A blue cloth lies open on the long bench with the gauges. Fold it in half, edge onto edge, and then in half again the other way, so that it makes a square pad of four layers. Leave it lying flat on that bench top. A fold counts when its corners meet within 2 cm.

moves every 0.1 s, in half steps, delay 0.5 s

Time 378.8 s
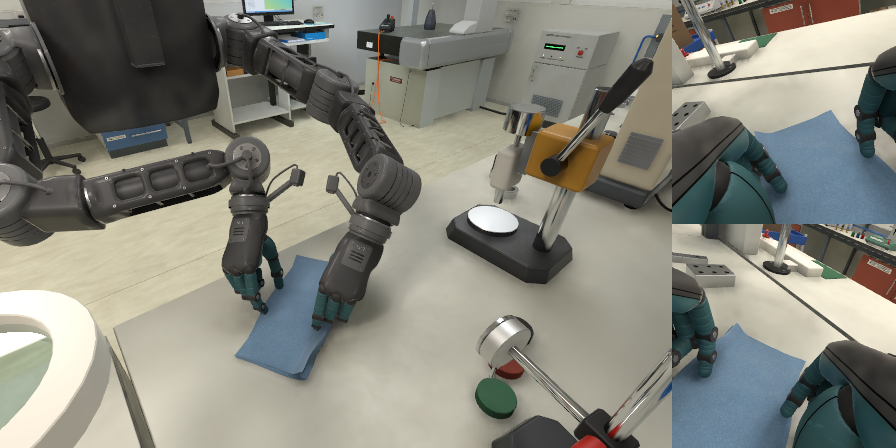C535 R475609353526596491470500405027t515518624i515576626m506544574r490540566e382570361 L499608346474596508530500595027t515482624i515424625m506456574r490460566e500554451

Lt500499500
Rt500503500i501496500 Lt499497500i500502500
Rt500509499i501491499m500500498r500501498 Lt500492499i501507499m500500498r500500498
Rt501514498i502487497m500500497r500500497 Lt500487498i501512498m500500497r500500497
Rt500514498i501487497m500500497r500500497 Lt500486498i501512498m500500497
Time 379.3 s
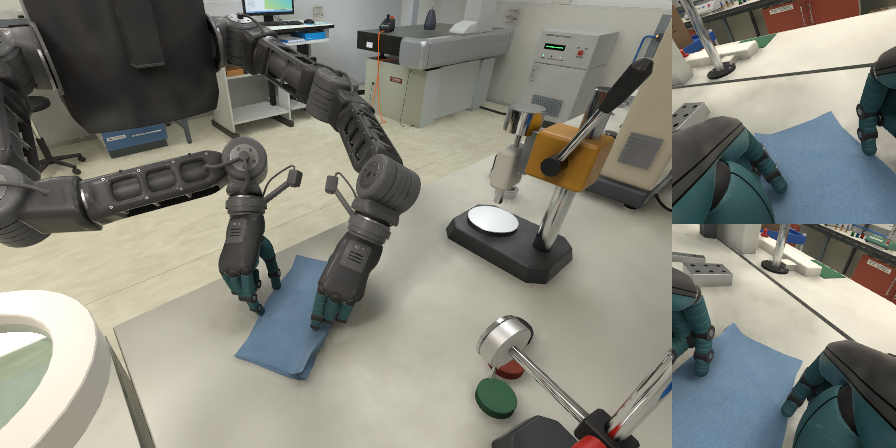C535 R474610353527596491470499405028t515517624i514576625m506544574r490540566e381571361 L499608346474596508530500595028t515484624i515424625m506456574r490460566e500554450

R498508501t500510498i501491498m500500497r500500497 L498508501t500489499i501509499m500500497r500500497
Rt499506499i500496500m500500497r500500497 Lt499492499i500506499m500500497r500500497
Rt499505499i500497500m500500497 Lt499494499i500505499m500500497
Rt499502500m500500497r500501497 Lt499497500i500503500m500500497r500500497
Rt499504500i500496500m500500497 L499506502t499497500i500503500m500500497
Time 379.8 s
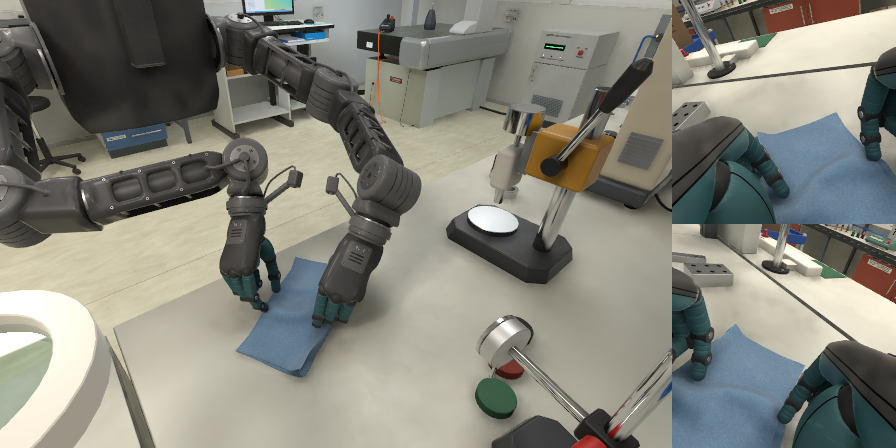C535 R474610353527596491470500405011t517528623i516564623m506544572r490540563e381571361 L499609346474596508530500595013t517473623i516435624m506457572r490460563e500554450

Ri500498500m500500497r500501497 Lm500500497r500499497
Rt499505499i500496499m500500497r500501498 Lt499496499i500504499m500500497
Rt499504500r500501498 Lt499497500i500503500m500499498r500499498
Rt499505499i500496499m500501498r500501499 Lt499496499i500504499m500499498r500499499
R498506501r500501499 L499506502t499495499i500504499m500499499
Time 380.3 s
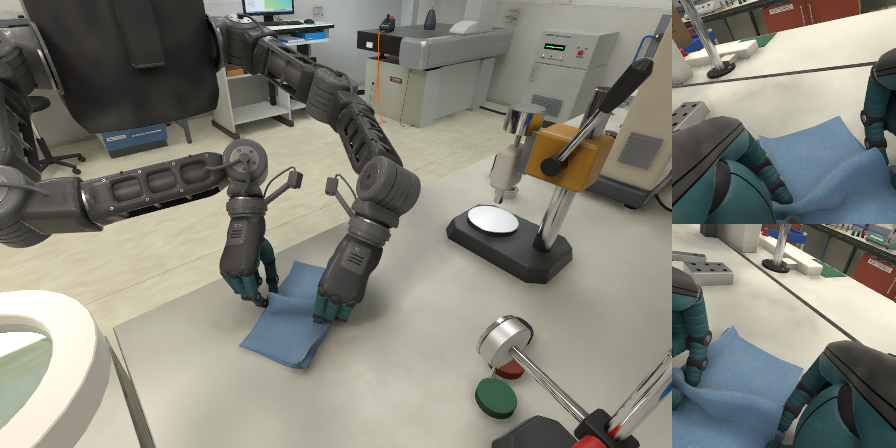C535 R474610353527596491470500405002t517534622i517558623m507544567r490541559e381571361 L499609346474596508530500595001t517465622i517441623m506457567r490460559e500554450

Rt499504499i500496499m500501499 Li501505499m500499499r500499499
Lr499499499
Lt499495499
Rt499504499 Lt499494499i500506498
L499508504
Ri501496499 Li501506498
Lt499494498i501507498
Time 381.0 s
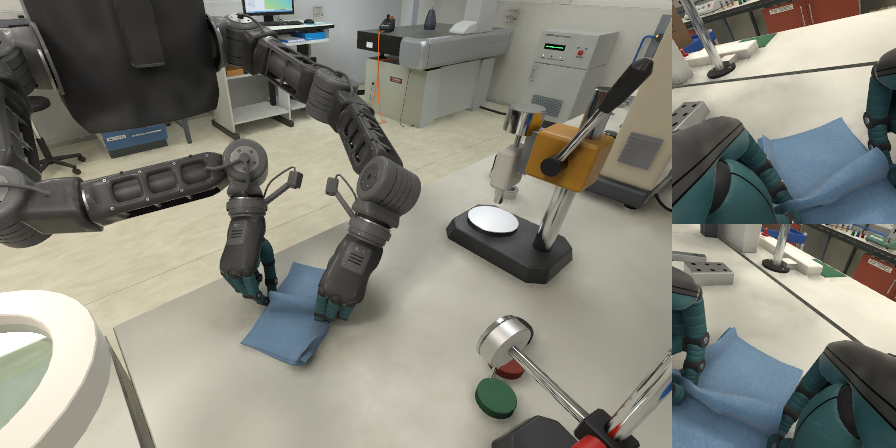C535 R474610353527596491470500405000t517539622i517555622m507545563r490543556e381571361 L499609346474596508530500595000t517462622i517445623m506455562r489457556e500554450

Ri501495499
Rt499505499 Lt499493498
hold
Ri500495499
Rt500506498i501494498 Li501507497
hold
Rt500507498i501494498
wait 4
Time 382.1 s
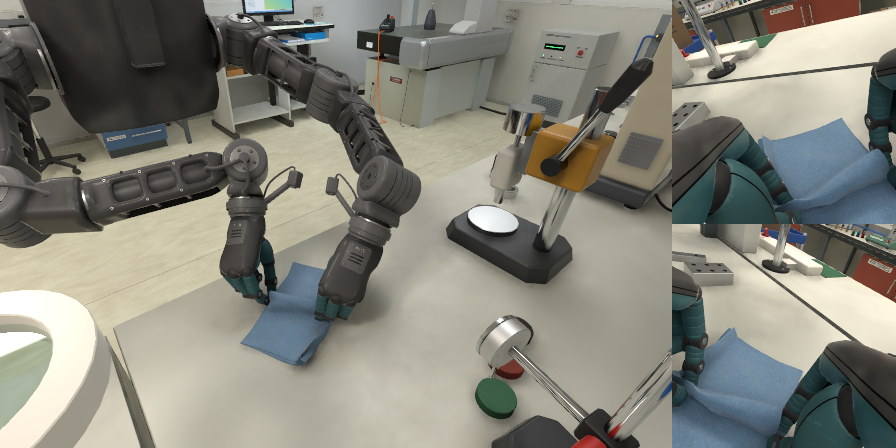C535 R474610353527596491470500405000t517539622i517554623m507545563r490543556e380571361 L499609346474596508530500595000t517461623i516445624m506455562r489457556e500554450

R496490499i501493498e502490494 L498492501
R497470497e503482490 L496472499
R500452492t500506498i501495498e506478491 L496450493
R500440485498500501500t499502500i500499500e505474489 L495438486498500501500
R493426471491500504500t499501500m500500501r500500501e502464484 L493426473491500504500
R488418460486500505500i500499500m500500502r500499502e497456479 L486418459486500505500
R485420448484500504500t499502500 L483420448484500504500
R484430444482500505500m500500502 L482430443482500505500
R484444446482500505500r500500501 L484444446482500505500
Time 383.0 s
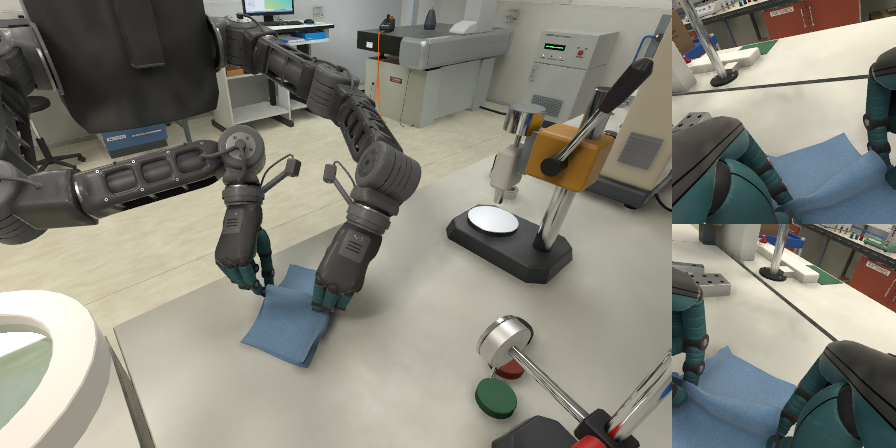C535 R473601351526596491470499405000t517539623i517554624m507545563r490543556e381566359 L498599344473596507530501595000t517461623i516445624m506455562r489457556e501550450

R484460452484500504500t500503499i500498499 L486460453484500504500
R491478471491500504500 L489480470
hold
hold
hold
